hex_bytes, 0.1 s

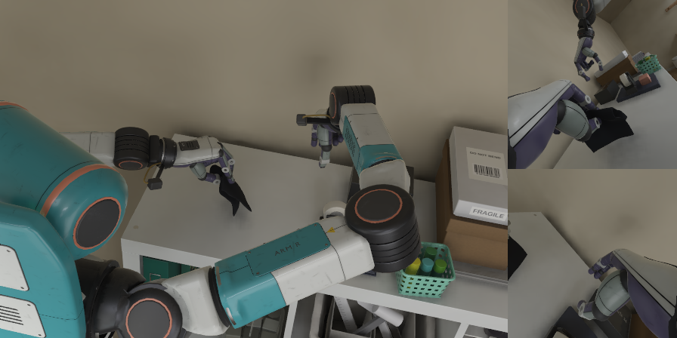R 209 831 1071, 0 100 0, -5 0 100, 54, tips 15 13 122, 24 82 123, 6 82 123, -9 32 78, -18 32 71. L 15 906 1052, 60 80 10, -76 60 -25, 0, tips 15 -39 121, 25 -52 121, 6 -52 122, -8 -28 67, -16 -30 58. Camera 1004, 5 64 77, 100 -8 0

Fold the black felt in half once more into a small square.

8008008008008008006AE80080080080080080080080080080080080080080080080B7C08298738588B1FFF8008008008008008008008008007F57FC7EC800800800
